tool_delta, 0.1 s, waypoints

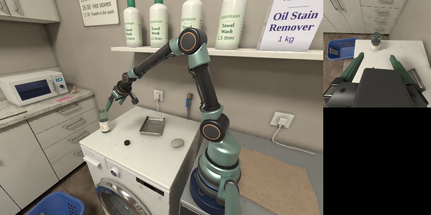R -258 318 648, -52 77 37, 56 -2 83, 80. Camera 537, 0 45 89, 100 0 0

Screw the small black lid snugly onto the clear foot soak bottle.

R507497526501503501500
